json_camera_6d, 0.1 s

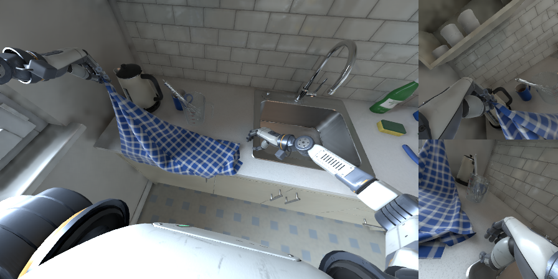R 202 20 659, -36 42 84, -48 -85 22, 30, tips 15 24 124, 21 70 125, 4 69 125, -12 70 121, -28 72 110. L -337 -189 443, 16 19 97, -18 97 -16, 0, tips 15 -47 124, 28 -50 126, 3 -49 126, -13 -47 122, -28 -49 109. Head 11 58. Camera 1518, 0 -53 -85
{"right": {"position": [0.202, 0.020, 0.659], "rotation": [-0.804, 0.319, -0.502, -0.477, -0.851, 0.222], "gripper": 0.030, "thumb": [0.015, 0.024, 0.124], "index": [0.021, 0.070, 0.125], "middle": [0.004, 0.069, 0.125], "ring": [-0.012, 0.070, 0.121], "little": [-0.028, 0.072, 0.110]}, "left": {"position": [-0.337, -0.189, 0.443], "rotation": [0.970, 0.153, -0.187, -0.184, 0.970, -0.159], "gripper": 0.000, "thumb": [0.015, -0.047, 0.124], "index": [0.028, -0.050, 0.126], "middle": [0.003, -0.049, 0.126], "ring": [-0.013, -0.047, 0.122], "little": [-0.028, -0.049, 0.109]}, "head": [0.196, 1.012]}

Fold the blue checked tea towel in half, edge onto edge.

{"right": {"position": [0.208, 0.019, 0.651], "rotation": [-0.799, 0.334, -0.500, -0.484, -0.851, 0.205], "gripper": 0.041, "thumb": [0.015, 0.014, 0.124], "index": [0.021, 0.080, 0.125], "middle": [0.004, 0.080, 0.125], "ring": [-0.012, 0.080, 0.121], "little": [-0.028, 0.082, 0.110]}, "left": {"position": [-0.337, -0.189, 0.443], "rotation": [0.970, 0.153, -0.188, -0.184, 0.970, -0.159], "gripper": 0.000, "thumb": [0.018, -0.070, 0.114], "index": [0.019, -0.036, 0.119], "middle": [0.005, -0.040, 0.121], "ring": [-0.013, -0.048, 0.122], "little": [-0.028, -0.049, 0.109]}, "head": [0.198, 1.010]}
